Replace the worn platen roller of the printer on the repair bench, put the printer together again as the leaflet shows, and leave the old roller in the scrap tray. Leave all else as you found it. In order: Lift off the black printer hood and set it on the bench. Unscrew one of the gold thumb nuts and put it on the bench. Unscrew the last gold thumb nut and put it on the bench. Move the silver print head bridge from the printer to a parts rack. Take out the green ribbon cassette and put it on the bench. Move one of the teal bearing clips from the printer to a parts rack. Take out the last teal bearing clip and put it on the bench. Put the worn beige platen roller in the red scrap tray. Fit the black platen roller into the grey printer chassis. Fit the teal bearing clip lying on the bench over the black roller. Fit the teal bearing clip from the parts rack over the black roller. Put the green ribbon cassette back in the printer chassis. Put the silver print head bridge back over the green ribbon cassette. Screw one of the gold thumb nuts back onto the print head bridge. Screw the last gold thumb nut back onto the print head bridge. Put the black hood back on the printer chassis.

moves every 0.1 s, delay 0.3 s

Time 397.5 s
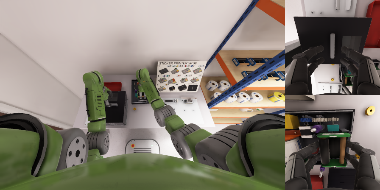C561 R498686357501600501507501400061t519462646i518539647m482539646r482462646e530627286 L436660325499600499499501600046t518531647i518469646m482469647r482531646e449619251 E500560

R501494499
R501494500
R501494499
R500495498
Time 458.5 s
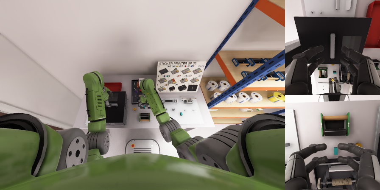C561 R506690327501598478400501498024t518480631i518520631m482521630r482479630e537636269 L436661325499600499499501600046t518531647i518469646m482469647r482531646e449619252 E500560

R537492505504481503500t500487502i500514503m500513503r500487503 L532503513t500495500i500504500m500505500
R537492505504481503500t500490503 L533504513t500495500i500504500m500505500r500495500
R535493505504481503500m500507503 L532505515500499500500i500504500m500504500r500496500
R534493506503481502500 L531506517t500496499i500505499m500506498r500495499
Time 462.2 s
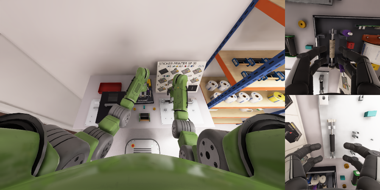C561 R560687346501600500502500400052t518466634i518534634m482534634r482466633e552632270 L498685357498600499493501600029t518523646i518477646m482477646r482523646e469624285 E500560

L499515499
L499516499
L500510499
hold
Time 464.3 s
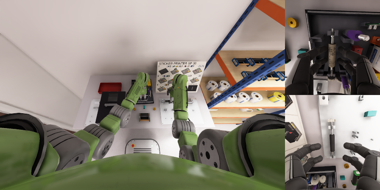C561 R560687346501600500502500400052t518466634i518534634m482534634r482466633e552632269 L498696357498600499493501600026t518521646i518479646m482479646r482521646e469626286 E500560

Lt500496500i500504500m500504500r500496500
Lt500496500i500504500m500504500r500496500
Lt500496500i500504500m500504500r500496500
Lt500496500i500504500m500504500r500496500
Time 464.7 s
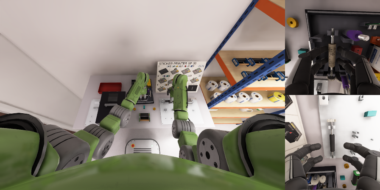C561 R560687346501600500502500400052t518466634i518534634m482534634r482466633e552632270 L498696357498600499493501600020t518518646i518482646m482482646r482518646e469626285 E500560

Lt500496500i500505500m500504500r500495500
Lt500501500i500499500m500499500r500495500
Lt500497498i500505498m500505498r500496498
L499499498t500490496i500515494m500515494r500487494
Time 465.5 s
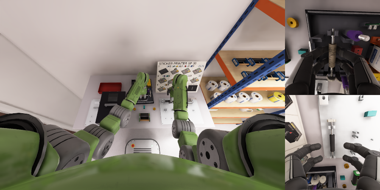C561 R560687346501600500502500400052t518466634i518534634m482534634r482466633e552632269 L498696357498600499493501600009t518513646i518487646m482487646r482512646e469627285 E500560

Lt500505503i500493504m500493505r500506504
Lt500507503i500497504m500492504r500507504
hold
Li500502501
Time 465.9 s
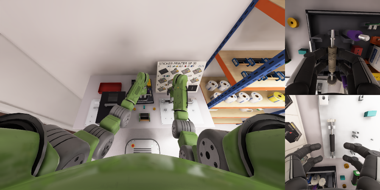C561 R560687346501600500502500400052t518466634i518534634m482534634r482466633e552632270 L499695357498600499493501600000t518506644i518496643m482495643r482504643e469627285 E500560

Lt500498499i500502499m500502499r500497499
Lt500491496i500511494m500513495r500487494
Lt500485493i500519489m500522490r500478489
Lt500485493i500521488m500523488r500477487
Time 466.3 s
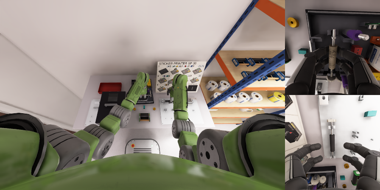C561 R560687346501600500502500400052t518466634i518534634m482534634r482466633e552632269 L499695357498600499493501600003t518512646i518493646m482488646r482510647e469626285 E500560

Lr500483490
Lm500520489
Lt500486493
hold
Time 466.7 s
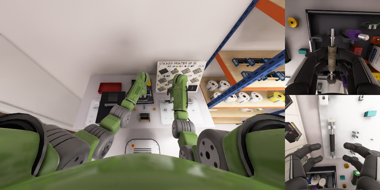C561 R560687346501600500502500400052t518466634i518534634m482534634r482466633e552632269 L499695357498600499493501600000t518507644i518497644m482494644r482503644e469626285 E500560

hold
Lt500487494i500519489m500519490r500482490
Lt500494497i500509495m500510495r500492496
Lt500506500i500493500m500495500r500507501
Lt500512502i500484502m500486502r500516503
Lt500511502i500484503
Lr500511502
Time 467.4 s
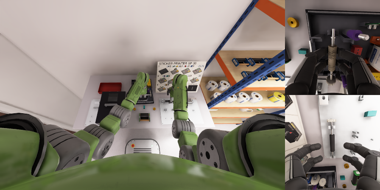C561 R560687346501600500502500400052t518466634i518534634m482534634r482466633e552632269 L499695357498600499493501600000t518508645i518497644m482494644r482503644e469626285 E500560

hold
Lr500502500
hold
hold
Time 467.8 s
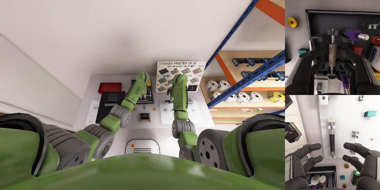C561 R560687346501600500502500400052t518466634i518534634m482534634r482466633e552632269 L499695357498600499493501600021t518519646i518482646m482482646r482518646e469626285 E500560

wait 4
L499497499
L499495498
L499495498
hold
hold
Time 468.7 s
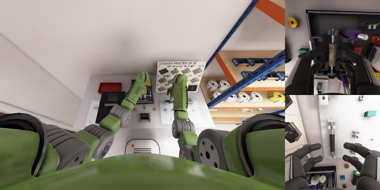C561 R560687346501600500502500400052t518466634i518534634m482534634r482466633e552632269 L499695357498600499493501600023t518520647i518480647m482481646r482520646e469626285 E500560

hold
L500500500
L501501500
L502501499
hold
L500500499
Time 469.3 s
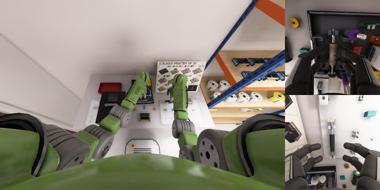C561 R560687346501600500502500400052t518466634i518534634m482534634r482466633e552632270 L499694357498600499493501600023t518520647i518480647m482481646r482520646e469626285 E500560

hold
hold
hold
hold
hold
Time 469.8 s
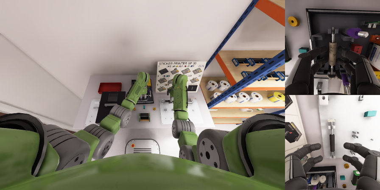C561 R560687346501600500502500400052t518466634i518534634m482534634r482466633e552632270 L499695357498600499493501600023t518520647i518480647m482481646r482520646e469626285 E500560

L500501499
hold
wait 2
L499499498
L499497498
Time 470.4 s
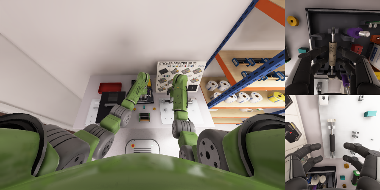C561 R560687346501600500502500400052t518466634i518534634m482534634r482466633e552632269 L499695357498600499493501600023t518520647i518480647m482481646r482520646e469626286 E500560

hold
L499497499
L499498499
hold
hold
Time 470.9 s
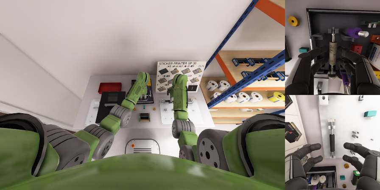C561 R560687346501600500502500400052t518466634i518534634m482534634r482466633e552632270 L499695357498600499493501600023t518520647i518480647m482481646r482520646e469626285 E500560

L499499499
Lt500497500i500503500m500502500r500497500
Lt500495500i500506500m500504500r500495500
Lt500495500
Lt500495500i500506500m500504500r500495500
Lt500501500i500501500m500504500r500495500
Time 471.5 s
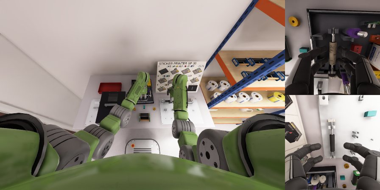C561 R560687346501600500502500400052t518466634i518534634m482534634r482466633e552632270 L499694357498600499493501600022t518519647i518480647m482481646r482519646e469626285 E500560

Lt500497499i500505498m500503499r500497499
L500500499t500492497i500512495m500510496r500490496
Lt500486495i500519492m500516493r500482492
Lt500485494i500521491m500518492r500480491
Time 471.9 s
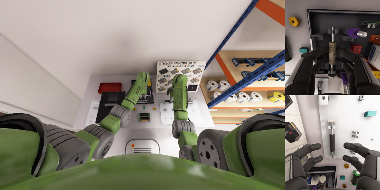C561 R560687346501600500502500400052t518466634i518534634m482534634r482466633e552632269 L499694357498600499493501600015t518516647i518484648m482484647r482515647e469626285 E500560

Li500520491
L499499499
hold
hold
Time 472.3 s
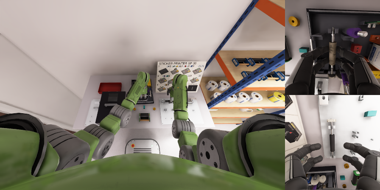C561 R560687346501600500502500400052t518466634i518534634m482534634r482466633e552632270 L499694357498600499493501600012t518514647i518486646m482486646r482514646e469626285 E500560

hold
L499498499
L499497499
L499495499
L499495499
L499495499
L499495499
L499494499
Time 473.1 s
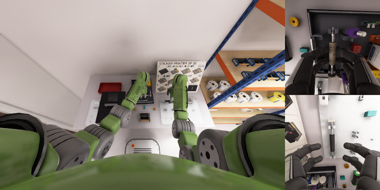C561 R560687346501600500502500400052t518466634i518534634m482534634r482466633e552632269 L499694357498600499493501600012t518514647i518486646m482486646r482514646e469626285 E500560

L499494498
L500495498
L500495498
L500495499
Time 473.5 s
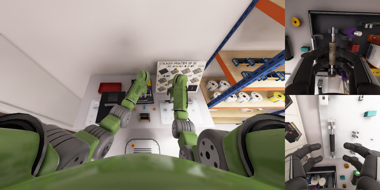C561 R560687346501600500502500400052t518466634i518534634m482534634r482466633e552632269 L499692357498600499493501600012t518514647i518486646m482486646r482514646e469626285 E500560

L500495499
L500496499
L499497499
hold
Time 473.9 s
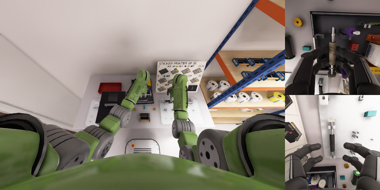C561 R560687346501600500502500400052t518466634i518534634m482534634r482466633e552632269 L499690357499600499493501600012t518514647i518486646m482486646r482514646e469626285 E500560

hold
hold
L499485498
L499471497500500499500
L499463497
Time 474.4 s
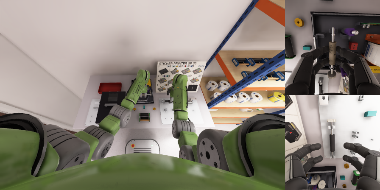C561 R560687346501600500502500400052t518466634i518534634m482534634r482466633e552632269 L499689357498600499493501600012t518514647i518486646m482486646r482514646e469625285 E500560

L496466497
L486475501500501500500
L475484504
L467490505500501500500
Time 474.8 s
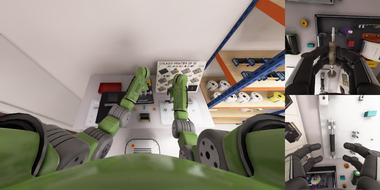C561 R560687346501600500502500400052t518466634i518534634m482534634r482466633e552632269 L499680356499600499493501600012t518514647i518486646m482486646r482514646e469624284 E500560

L465492505500501500500
L465493505
L465494505500501500500
L467496507
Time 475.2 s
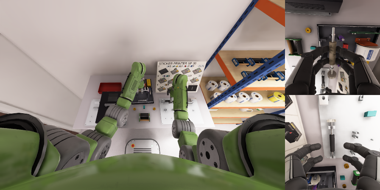C561 R560687346501600500502500400052t518466634i518534634m482534634r482466633e552632270 L491672357500600500494500600012t518514647i518486646m482486646r482514646e465622284 E500560

L469498510501501501500
L469499512501501501500
L469499513501501500500
L468499513502501500500
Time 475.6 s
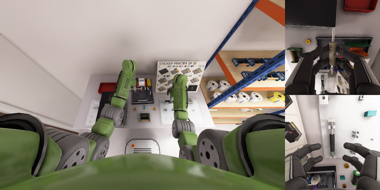C561 R560687346501600500502500400052t518466634i518534634m482534634r482466633e552632270 L477670360500600500495500600012t518514647i518486646m482486646r482514646e460621285 E500560

L468498514
L469498513502501500500
L469498513
L468500513502501501500
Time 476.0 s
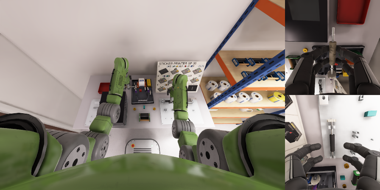C561 R560687346501600500502500400052t518466634i518534634m482534634r482466633e552632269 L464670366500600501497499600012t518514647i518486646m482486646r482514646e455620288 E500560

L468499513
L469501512502501500500
L469503511
L469507510502500500500
